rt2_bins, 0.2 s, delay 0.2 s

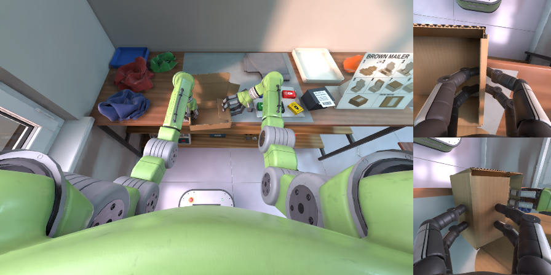R 584 -117 77, -7 71 -70, -7 70 71, 51, tips 18 -37 146, 18 31 146, -18 30 146, -18 -37 146. L 564 96 39, 1 0 -100, -10 100 0, 3, tips 18 10 144, 18 -9 144, -18 -9 144, -18 10 144. Base. Head 0 64. Camera 95 -1 725, 44 0 -90, 0 -100 0

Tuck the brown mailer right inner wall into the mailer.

0 128 128 125 116 126 128 153 128 127 128 128 130 128 128 130 128 128 126 128 128 128 128 128 128 128 255 128 128 128 128 128 128 128 128 128 128 128 128 128 128 128 128 128
